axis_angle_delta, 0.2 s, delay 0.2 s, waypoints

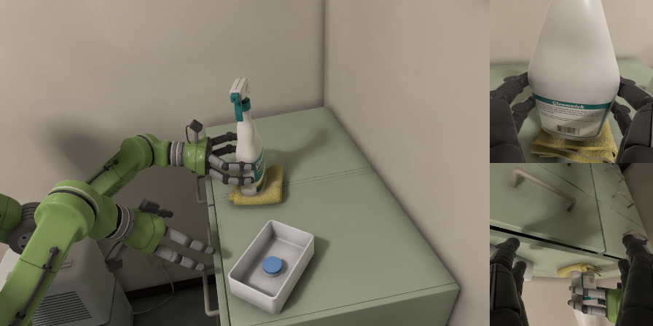R 473 66 1, 53 35 -77, -55 84 0, 126, tips 18 -74 147, 18 74 147, -18 74 147, -18 -74 147. L 643 228 54, 97 -17 -17, -17 -98 0, 94, tips 19 56 147, 18 -54 147, -18 -56 147, -18 57 147. Camera 583 -473 556, 6 80 -59, 98 -15 -11

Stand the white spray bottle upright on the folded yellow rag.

right position: 0.0 0.0 0.0; rotation: -0.05 0.04 -1.00 0.6; thumb: 0.0 0.0 0.0; index: 0.0 0.1 0.0; middle: 0.0 0.0 0.0; ring: 0.0 -0.1 0.0
left position: 0.0 0.0 0.0; rotation: 0.96 -0.23 -0.14 0.4; gripper: 9.6; thumb: 0.0 0.2 0.0; index: 0.0 -0.1 0.0; middle: 0.0 -0.1 0.0; ring: 0.0 0.1 0.0
